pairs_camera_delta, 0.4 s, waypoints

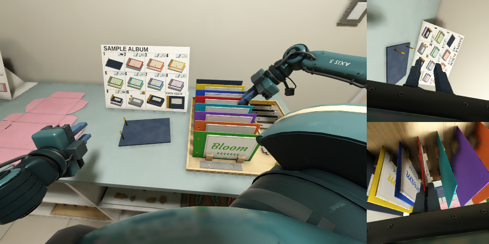R 229 -83 579, -57 55 61, -8 71 -70, 3. L -280 27 415, -10 -40 91, -3 -91 -41, 26. Base. Head -36 44. Camera 486, 0 -72 -69

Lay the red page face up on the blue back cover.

R: position x=+2 y=-109 z=-104 rotation rx=+0.0 ry=+0.0 rz=+0.3 grip=-3 | L: position x=+0 y=+0 z=+0 rotation rx=+0.0 ry=+0.1 rz=-0.1 | base forward=+0 left=+0 turn_left=+0.0
